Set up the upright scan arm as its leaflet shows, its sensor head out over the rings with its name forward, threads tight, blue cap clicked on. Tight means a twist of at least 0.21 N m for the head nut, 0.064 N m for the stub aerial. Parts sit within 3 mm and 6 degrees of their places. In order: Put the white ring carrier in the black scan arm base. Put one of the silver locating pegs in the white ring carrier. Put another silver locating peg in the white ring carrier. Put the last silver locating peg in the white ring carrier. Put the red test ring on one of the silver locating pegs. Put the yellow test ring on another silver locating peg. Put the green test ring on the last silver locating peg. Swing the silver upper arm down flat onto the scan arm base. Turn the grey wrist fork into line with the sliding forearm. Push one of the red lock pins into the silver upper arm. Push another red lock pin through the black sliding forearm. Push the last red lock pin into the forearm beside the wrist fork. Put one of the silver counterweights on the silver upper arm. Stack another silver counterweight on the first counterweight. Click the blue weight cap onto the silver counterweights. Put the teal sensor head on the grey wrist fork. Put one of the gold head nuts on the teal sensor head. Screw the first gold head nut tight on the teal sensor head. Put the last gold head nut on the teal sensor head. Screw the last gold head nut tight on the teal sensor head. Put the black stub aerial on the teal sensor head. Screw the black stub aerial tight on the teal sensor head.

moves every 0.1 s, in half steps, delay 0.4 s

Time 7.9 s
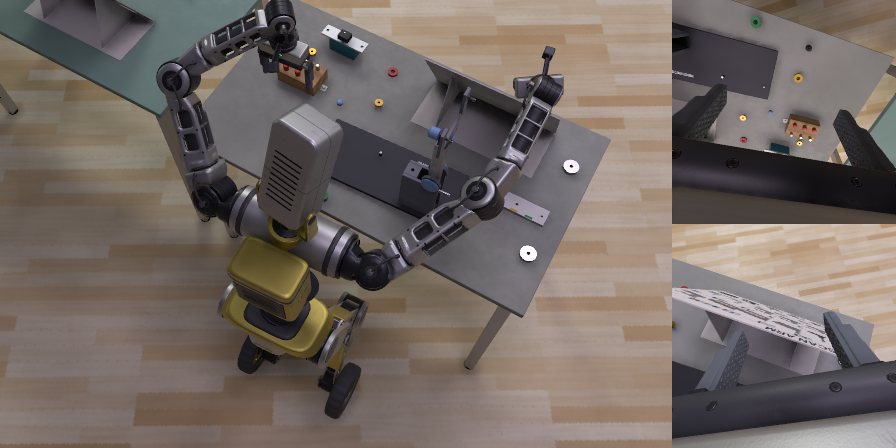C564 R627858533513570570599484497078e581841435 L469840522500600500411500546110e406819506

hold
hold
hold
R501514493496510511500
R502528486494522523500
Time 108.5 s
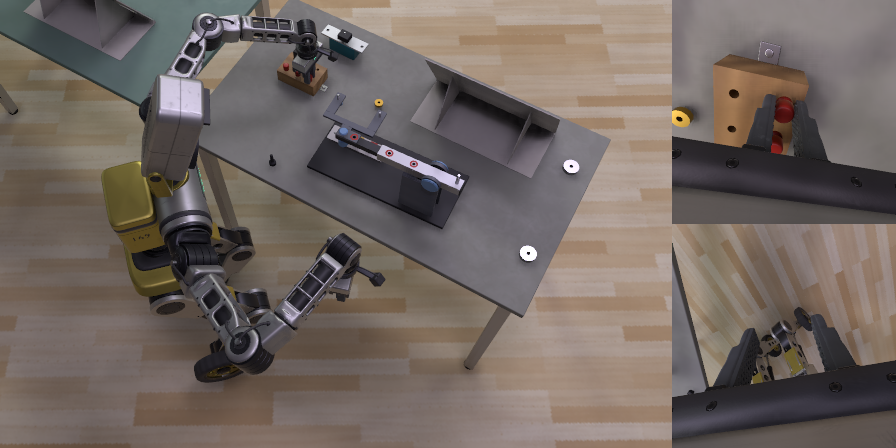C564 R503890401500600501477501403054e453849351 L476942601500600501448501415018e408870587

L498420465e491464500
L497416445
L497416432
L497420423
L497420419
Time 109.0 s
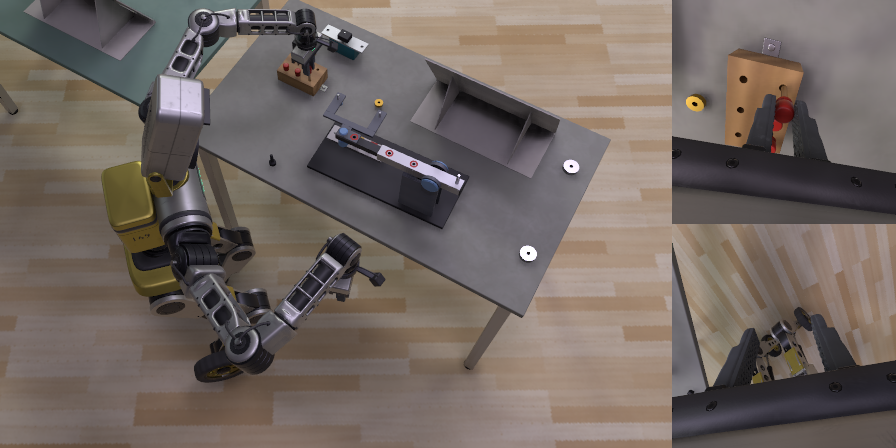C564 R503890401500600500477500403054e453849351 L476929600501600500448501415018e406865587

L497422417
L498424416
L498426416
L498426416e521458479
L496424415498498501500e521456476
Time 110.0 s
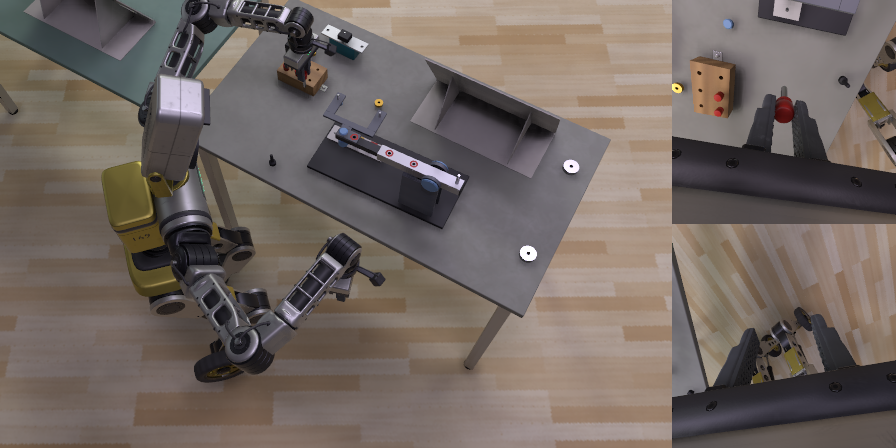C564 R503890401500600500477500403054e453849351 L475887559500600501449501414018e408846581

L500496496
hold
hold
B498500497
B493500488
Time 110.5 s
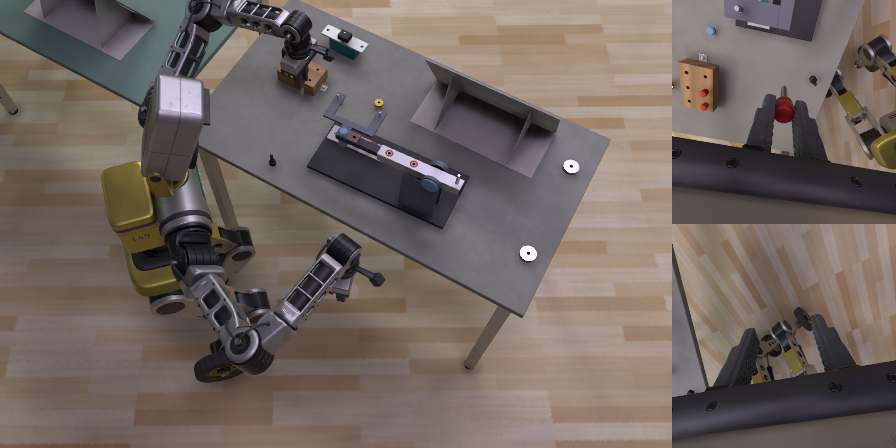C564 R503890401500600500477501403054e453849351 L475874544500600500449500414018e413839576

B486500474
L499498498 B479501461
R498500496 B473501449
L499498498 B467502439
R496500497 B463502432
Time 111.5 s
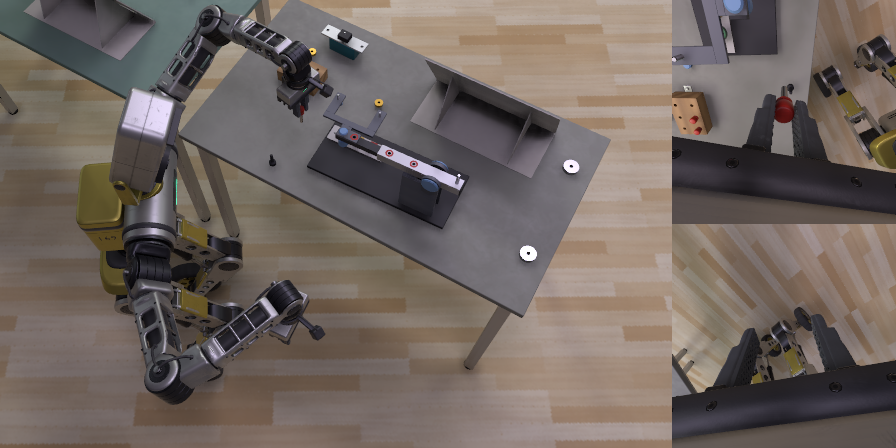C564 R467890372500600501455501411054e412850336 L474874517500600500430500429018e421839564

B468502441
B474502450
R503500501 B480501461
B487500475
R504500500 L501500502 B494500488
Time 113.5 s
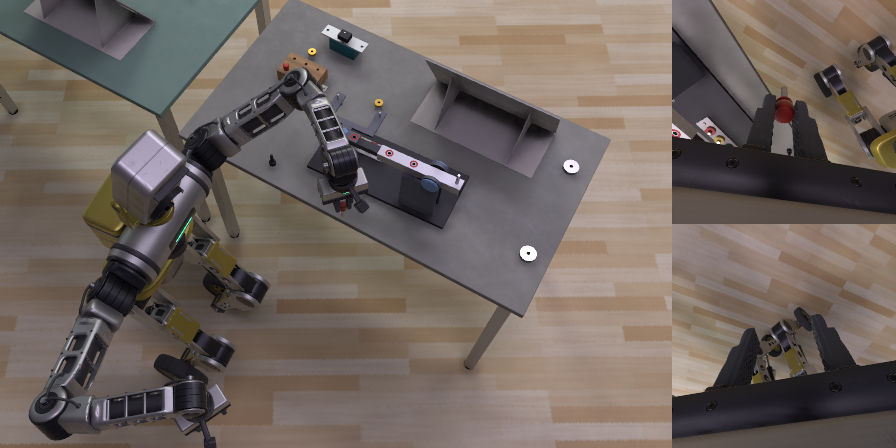C564 R429889321501600500417501444054e356850319 L505874445500600500404500471018e477839512

B565499474
B561499475
B556499477
B551499480
B544499483
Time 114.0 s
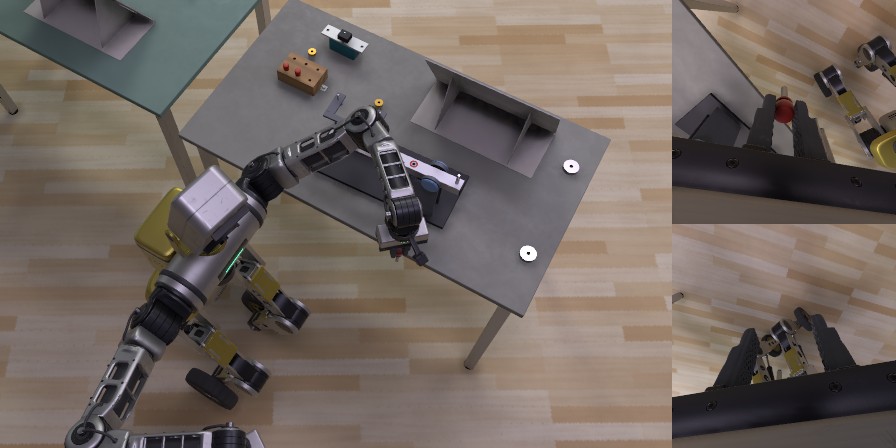C564 R449890298500600500412501453054e377850304 L538874414500600500402500482018e517839483

R501498502 L499500503 B536499486
B527500488
B519500492
B510500496
B503500500
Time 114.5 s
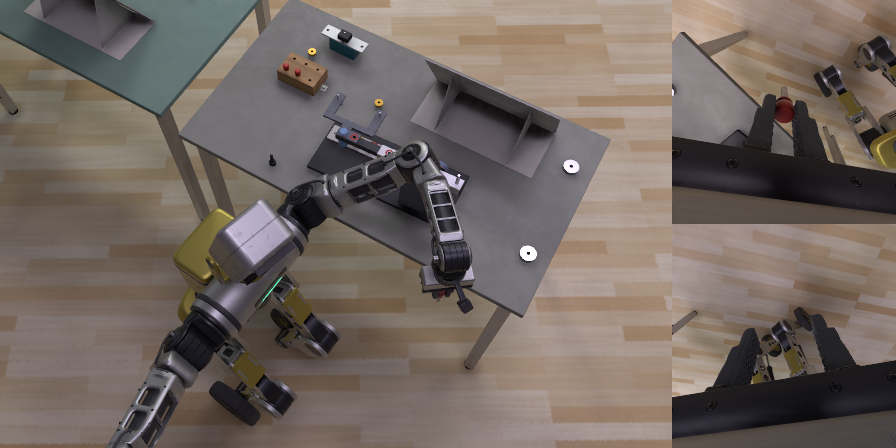C564 R462890281500600500409500460054e391850291 L560874389500600500401500489018e546839459

B501500506
B503500512
B506500519
B508500525
L501500502 B509500532
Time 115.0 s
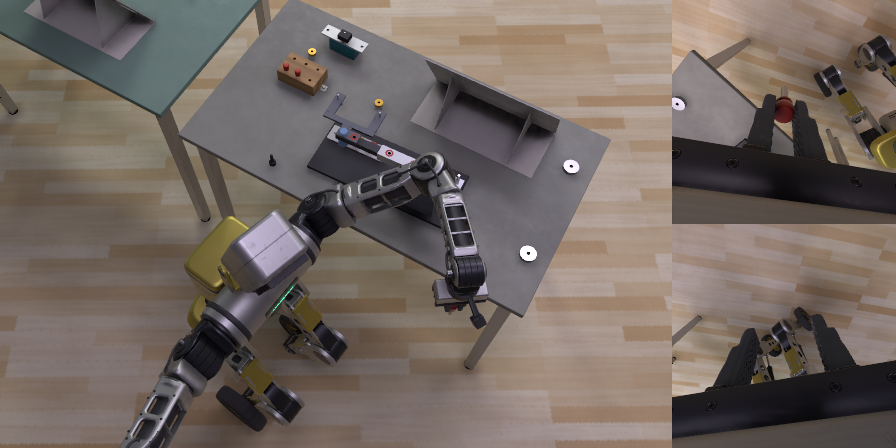C564 R466890276500600500408501461054e396849287 L565874383500600500400500491018e554839451

B511501538
R503500501 B513501544
L501500502 B514501549
B515500554
B516500559
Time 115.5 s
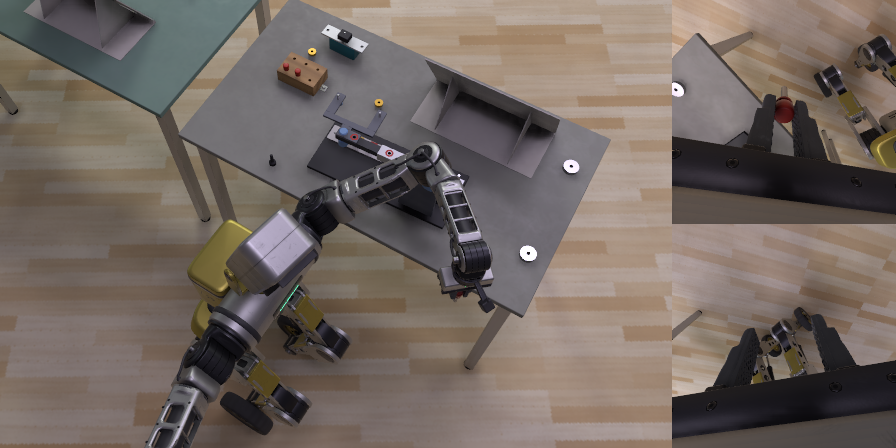C564 R480890277500600500412501453054e407849282 L569874392500600500402500482018e553839458

B518501564
B519502568
B520502572
B521501575
R500500500 B522501578
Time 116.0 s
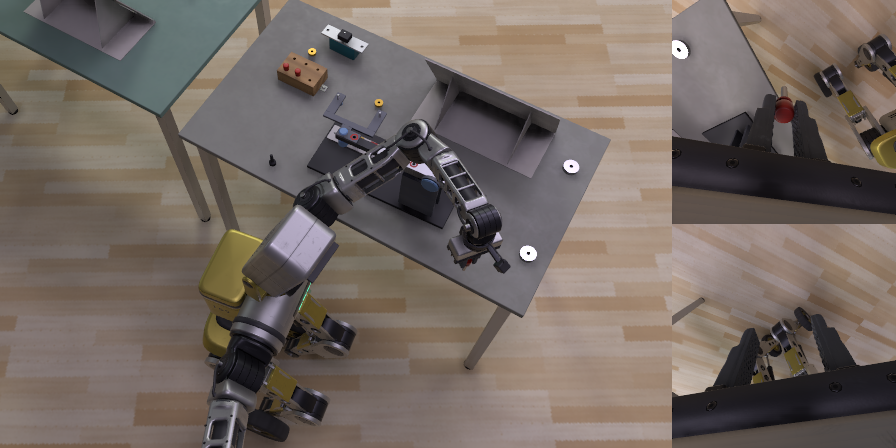C564 R512890282500600500423501436054e438849273 L576874413500600500407500463018e547839473

L500500500 B523502581
R501500502 B523502583
B523502584
B524502585
B524502586
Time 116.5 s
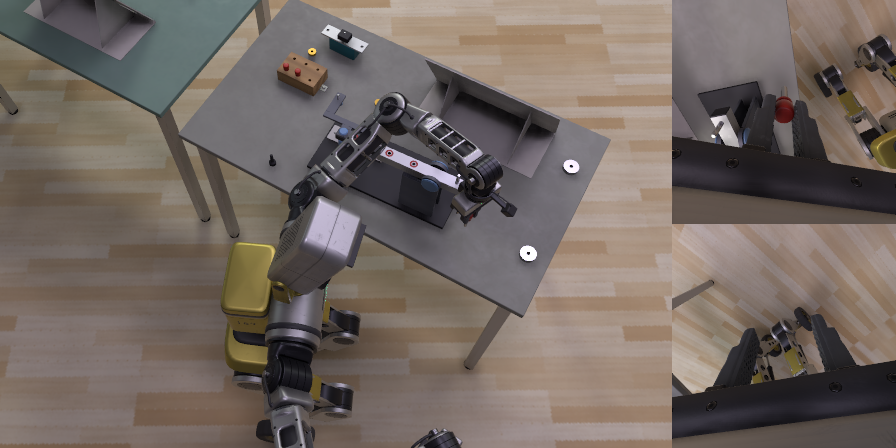C564 R553890300500600501443500418054e484849271 L579874444500600500421500439018e535839493

B524502587
B524502586
B524501584
B523501583
B522502581
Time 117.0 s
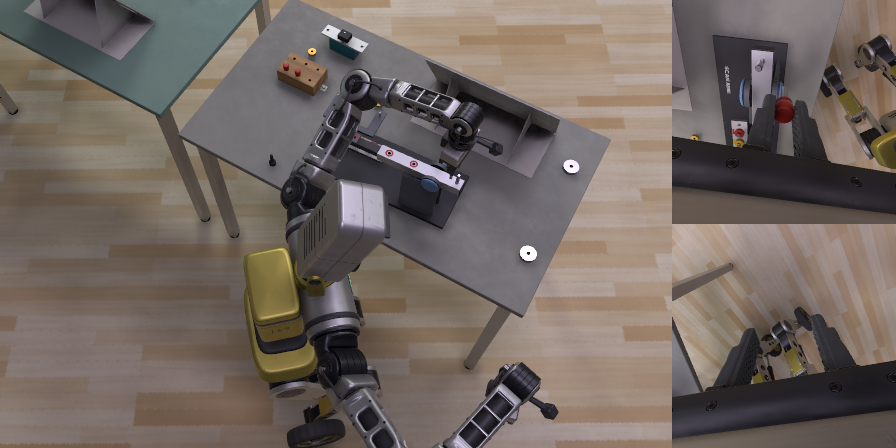C564 R592890334500600500472500404054e535849284 L572874478500600500444500417018e514839511

B522502579
B521502576
B520501573
B519501568
B518501564
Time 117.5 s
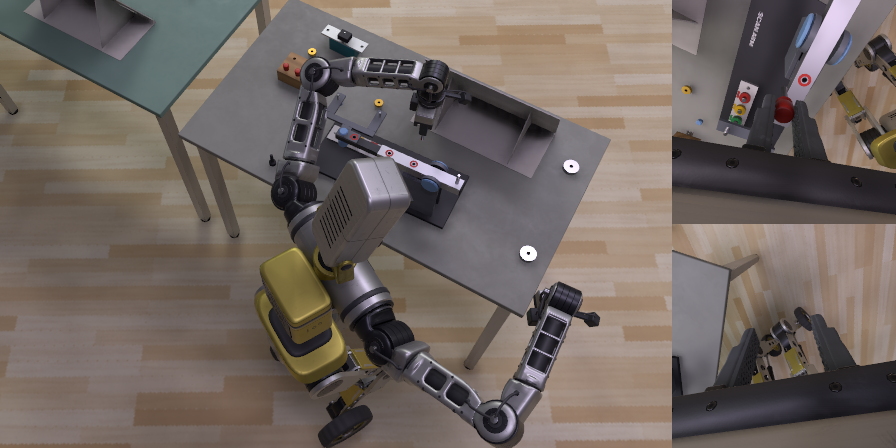C564 R618890377500600500503500400054e579849312 L554874508500600500473500404018e489839522

B517501560
B516501555
B514500550
R501500497 B512500544
B511500538
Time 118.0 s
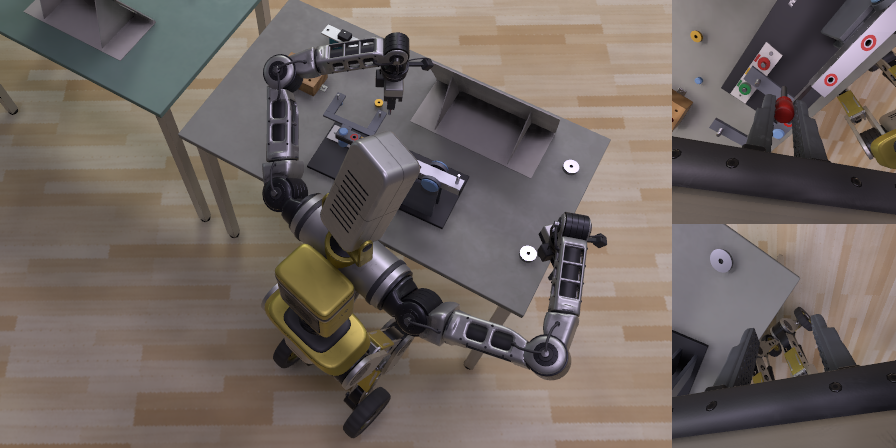C564 R628890418500600500529500404054e608849346 L533874527500600500498500400018e466839524

L502500499 B509501532
B507500527
B505500520
B504500513
R501500497 L502498499 B502500507
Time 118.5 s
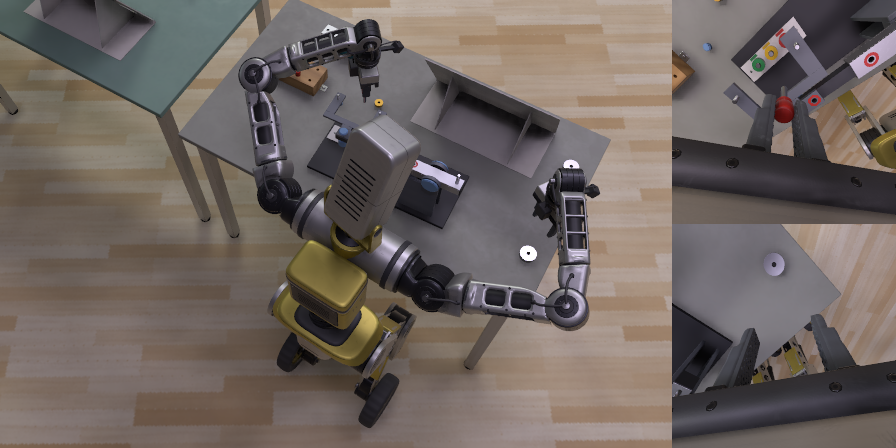C564 R630890445500600500544500410054e622849372 L517874537500600500515500401018e450839522

hold
hold
hold
hold
L520504477
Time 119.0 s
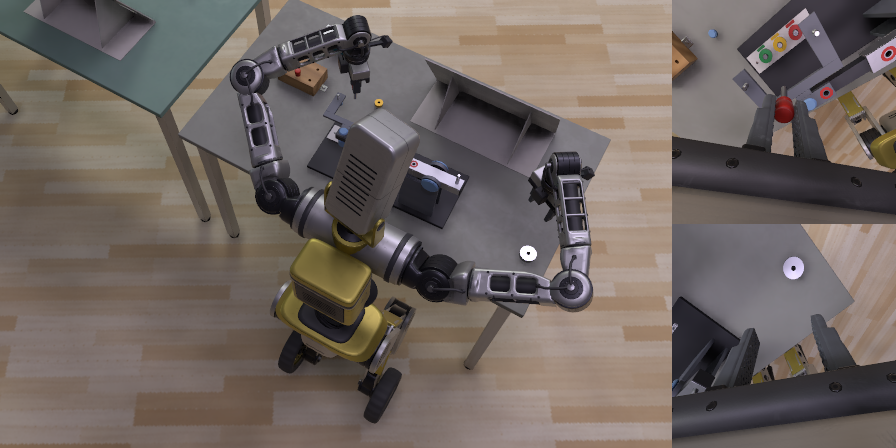C564 R629890454500600500549500413054e626849383 L511874540500600500521500402018e445839521

L542508450
L560512432
L568514426
L569516423
L568516421e559480493
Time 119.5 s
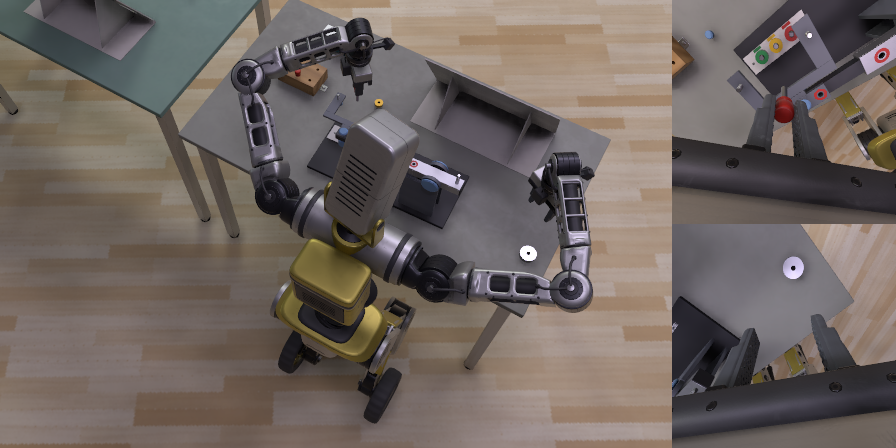C564 R629890453500600500549500413054e626850382 L514874536500600500521500402018e446839521

L568518421e564480488
L568520421e567484487
L568522421499502498500
L564526426
L553532440
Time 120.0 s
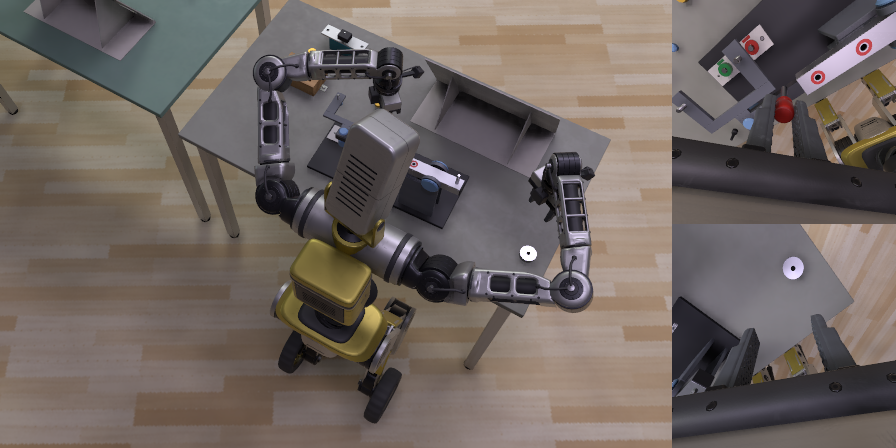C564 R629890453500600500549500413054e626849382 L532878516499600500521501402018e460835520

L539534456
L520524477
hold
L500500500
hold
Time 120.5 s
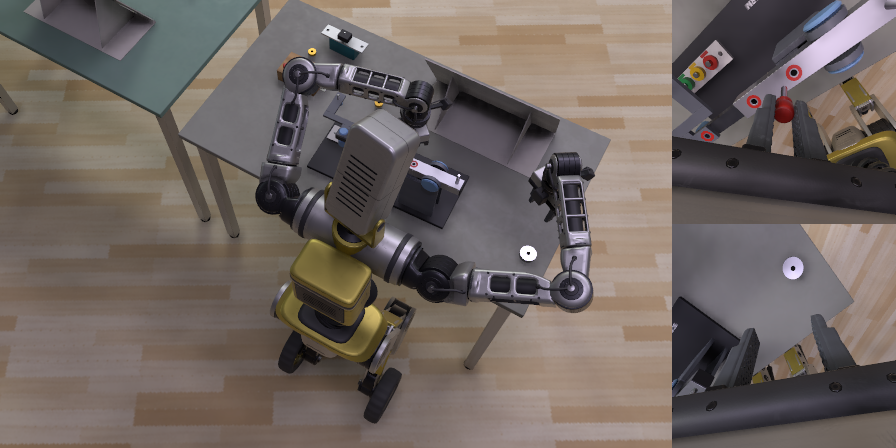C564 R629890453500600500549500413054e626850383 L549885498500600500520500402018e478832517

L501500502
L505508506
L509514509
L507516505
L503514501502500499500
L500512500
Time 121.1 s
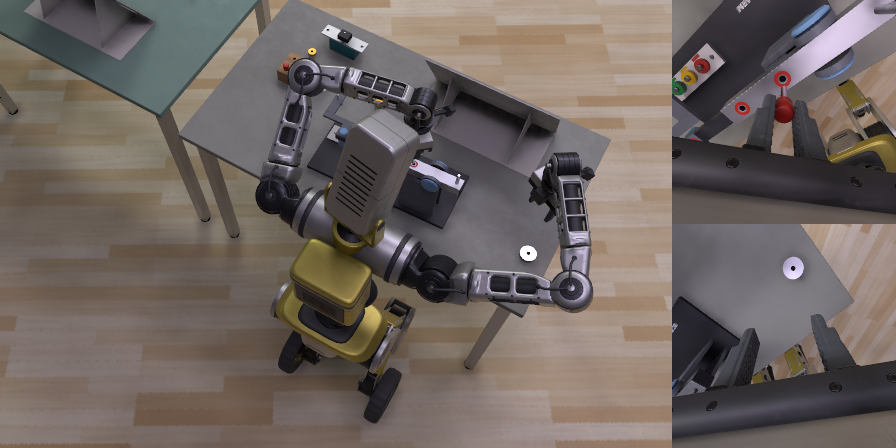C564 R629890453500600500549501413054e626850382 L550887496500600500520500402018e481833516

L500512500
L500512500
L500510500
L500506500
hold
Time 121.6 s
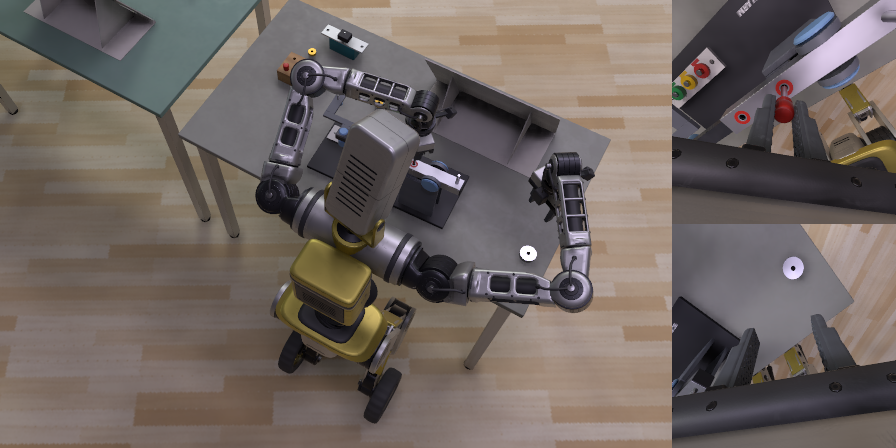C564 R629890453500600500549501413054e626850382 L552891497500600501520501402018e482835517

hold
hold
L498522501
L498544501
L500546500
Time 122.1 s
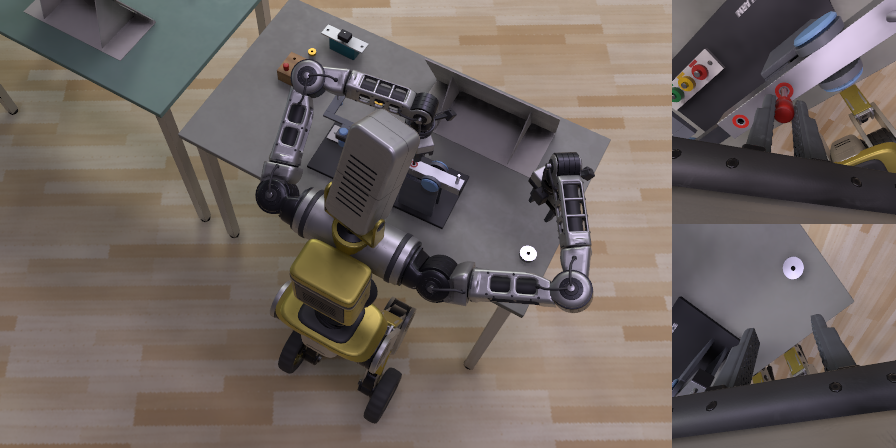C564 R629890453500600500549501413054e626850382 L552893497500600501520501402018e483836517

L500532500
L500516500
hold
hold
L500502500500500500520
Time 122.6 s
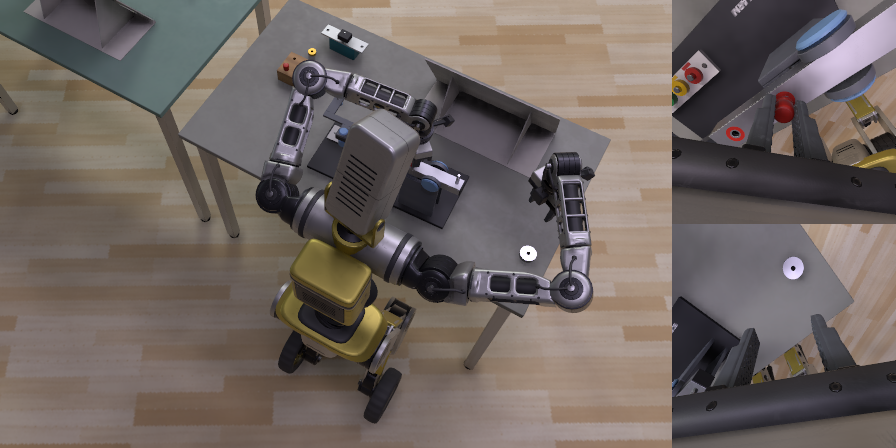C564 R629890453500600500549501413054e626850382 L552901497500600501520501402018e483838519

hold
hold
hold
L500488500
L500466500e497480490
L489448514502496499500
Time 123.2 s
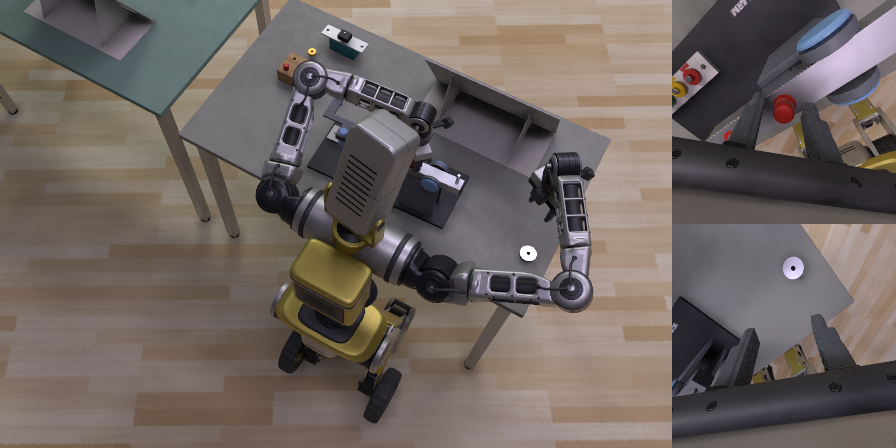C564 R629890453500600500549501413054e626850382 L552902497500600501520501402038e483839519

L469442540505490497500
L450448565507484496500
L436458579506482495500
L432470583506484495500
L429478587506484495500
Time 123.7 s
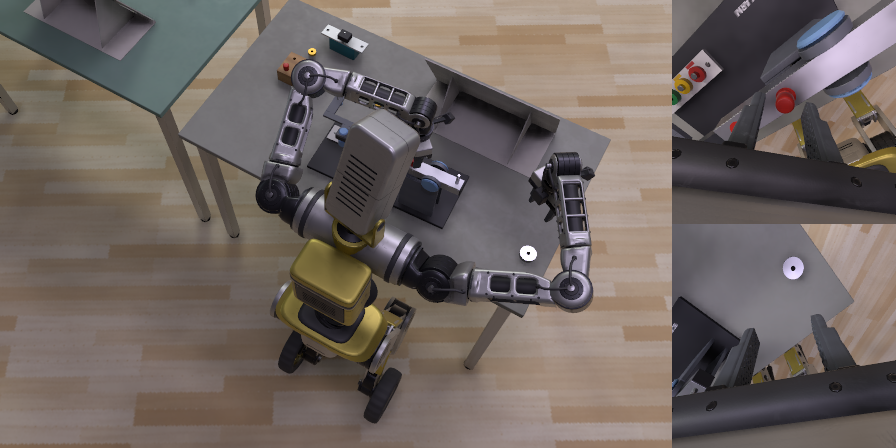C564 R629890453500600500549501413054e626850382 L551896498500600501521501402038e481836518

L428486589507484496500e419508503
L428492589506482495500
L429498587508482494500
L429504587508484494500
L430508588506484495500
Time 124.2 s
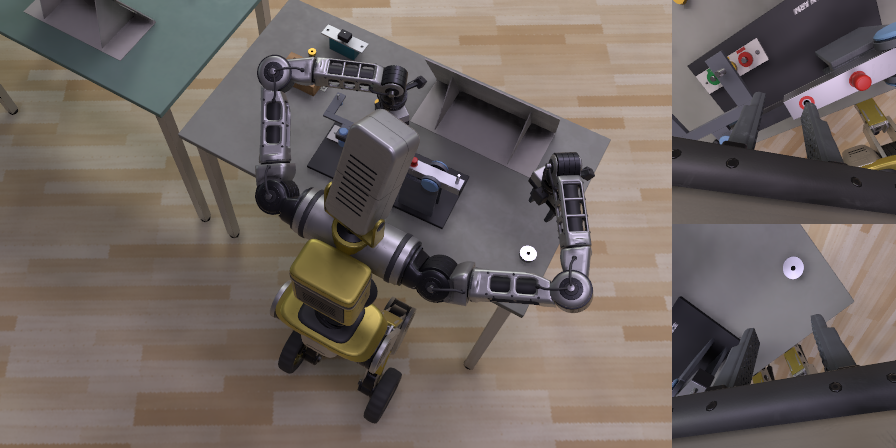C564 R629890453500600500549501413054e626850382 L534886518505600508535505407038e460835521

L430514588506482495500
L429518587505482493500
L428522585505484493500e447528488
L431528586507484492500e454526489
L433532585507484492500
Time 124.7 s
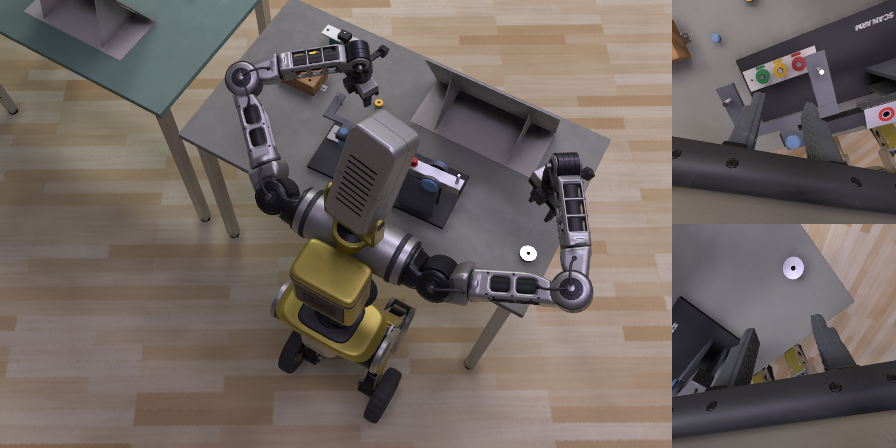C564 R629890453500600501549501413054e626850382 L515886542509599515550508414038e440842520

L432536583505484493500
L434542582505484493500
L436546581507484492500
L436550579506484490500
L437554576506484490500
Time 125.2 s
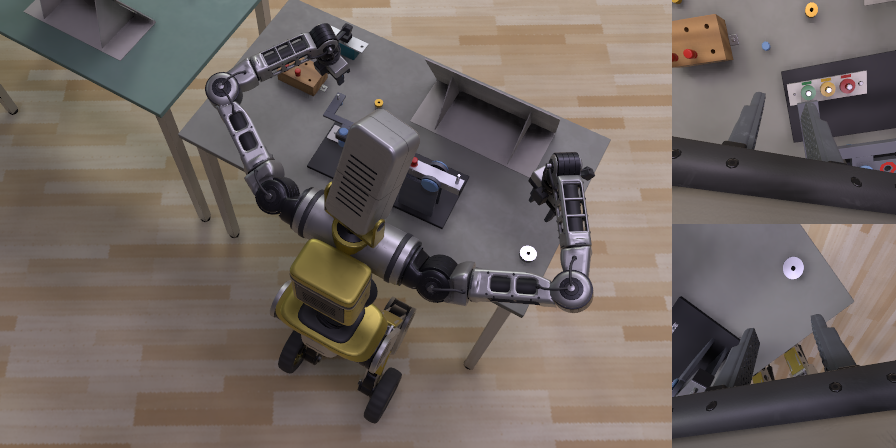C564 R629889453500600501549501413054e626849382 L496892565513597521563508423038e427850518

L441558574506484490500
L444564571504484491500
L448572566504484491500e505520506
L458574555506484490500
L471570541505484488500
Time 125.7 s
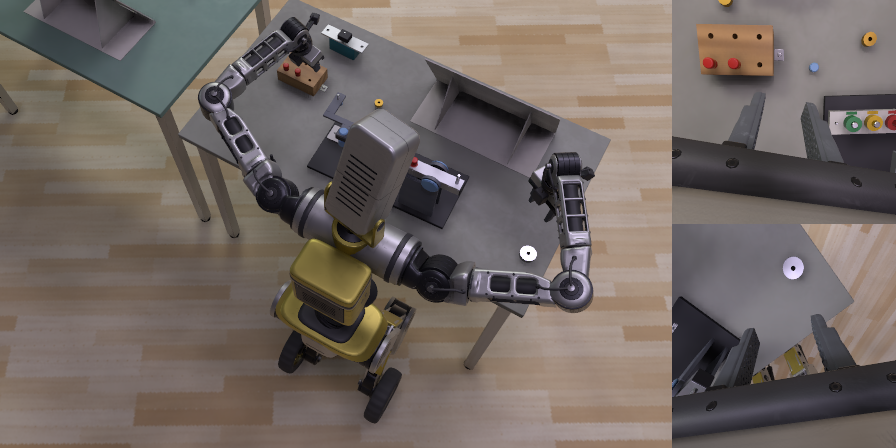C564 R629890453500600500549501413054e626849382 L478905586517594528575506434038e421859517

L483554524504486491500
L494526510
hold
hold
hold
